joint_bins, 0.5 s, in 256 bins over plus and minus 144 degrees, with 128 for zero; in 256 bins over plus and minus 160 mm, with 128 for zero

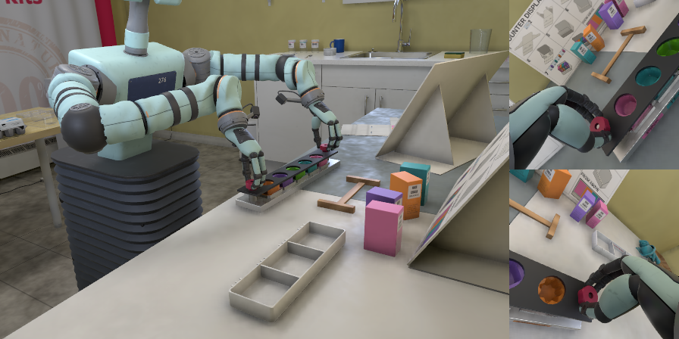R joints 84 54 -57 106 90 -125 136, 599 -179 59, 1 0 -100, 87 -50 1, 22, tips 11 22 104, 20 56 105, 5 57 105. L joints 87 57 -62 100 81 -81 75, 628 128 58, 0 0 -100, -97 24 0, 21, tips 15 -22 104, 20 -56 105, 5 -57 105. Torso joints 131. Base. Camera 1070 -879 384, -52 79 -33, 84 54 -5

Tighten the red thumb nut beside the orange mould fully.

128 128 128 128 128 128 128 121 127 113 129 129 139 129 128 139 129 128 128 128 128 128 128 128 122 129 143 129 128 117 129 128 117 128 128 128 128 128
